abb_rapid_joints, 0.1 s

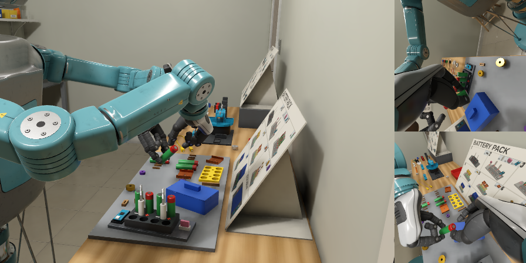R joints 82 18 -57 69 92 -82 27, 541 -12 171, -57 35 -74, 77 56 -32, 15, tips 15 26 124, 15 68 125, 6 44 74. L joints 81 34 -73 102 96 -57 -70, 493 18 121, 43 -25 -87, 50 86 0, 6, tips 16 -32 125, 15 -61 126, 6 -45 64. Torso joints 281. Camera 611 -827 442, -3 96 -28, 100 4 2
T_ROB_R: MoveAbsJ [82.2,18.0,-57.0,69.0,91.6,-81.8,27.2], vmax, fine, tool0;
T_ROB_R: g_MoveTo 14.6;
T_ROB_R: Set_thumb [14.5,26.1,124.0];
T_ROB_R: Set_index [14.9,67.7,125.5];
T_ROB_R: Set_middle [6.3,43.6,74.0];
T_ROB_L: MoveAbsJ [81.3,34.1,-73.3,101.7,96.3,-57.0,-70.3], vmax, fine, tool0;
T_ROB_L: g_MoveTo 5.6;
T_ROB_L: Set_thumb [15.6,-32.0,124.7];
T_ROB_L: Set_index [15.4,-60.5,125.8];
T_ROB_L: Set_middle [6.2,-44.6,64.3];
Set_torso [280.8];

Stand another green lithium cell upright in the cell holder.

T_ROB_R: MoveAbsJ [80.6,19.1,-58.3,71.7,92.1,-79.1,28.9], vmax, fine, tool0;
T_ROB_R: g_MoveTo 14.1;
T_ROB_R: Set_thumb [14.6,25.9,124.1];
T_ROB_R: Set_index [14.7,67.4,125.4];
T_ROB_R: Set_middle [6.3,43.7,74.0];
T_ROB_L: MoveAbsJ [81.1,34.1,-73.4,101.6,96.3,-56.9,-70.5], vmax, fine, tool0;
T_ROB_L: g_MoveTo 0.0;
T_ROB_L: Set_thumb [16.3,-40.2,122.7];
T_ROB_L: Set_index [16.5,-51.7,122.9];
T_ROB_L: Set_middle [6.1,-44.7,64.0];
Set_torso [282.5];
